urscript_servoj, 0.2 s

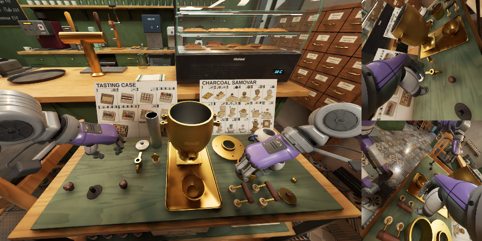R joints 94 91 -66 129 116 -60 -57, 353 -248 134, 6 -1 -100, 8 100 0, 28, tips 15 25 124, 24 68 125, 6 68 125, -10 40 66. L joints 100 66 -61 128 76 -69 -8, 469 180 165, 21 20 -96, -46 88 9, 28, tips 15 -25 124, 23 -68 125, 6 -68 125, -10 -40 66. Torso joints 345. Base. Head -8 37. Camera 195 -12 479, 79 -11 -60, -14 -99 0
servoj([1.6432, 1.5955, -1.1578, 2.2501, 2.0238, -1.0536, -0.9966]) # right
rq_move(181) # right
set_thumb([0.015, 0.025, 0.124]) # right
set_index([0.024, 0.068, 0.125]) # right
set_middle([0.006, 0.068, 0.125]) # right
set_ring([-0.010, 0.040, 0.066]) # right
servoj([1.7434, 1.1504, -1.0625, 2.2336, 1.3250, -1.2033, -0.1399]) # left
rq_move(180) # left
set_thumb([0.015, -0.025, 0.124]) # left
set_index([0.023, -0.068, 0.125]) # left
set_middle([0.006, -0.068, 0.125]) # left
set_ring([-0.010, -0.040, 0.066]) # left
set_torso([0.345])
set_base([0.000, 0.000, 0.0000])
set_head([-0.1393, 0.6470])

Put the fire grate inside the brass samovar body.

servoj([1.5694, 1.6016, -1.2132, 2.2407, 2.0061, -1.0042, -1.0436]) # right
rq_move(182) # right
set_index([0.024, 0.069, 0.125]) # right
servoj([1.6427, 1.2713, -1.0748, 2.2348, 1.3263, -1.1326, -0.0697]) # left
set_index([0.024, -0.067, 0.125]) # left
set_middle([0.007, -0.068, 0.125]) # left
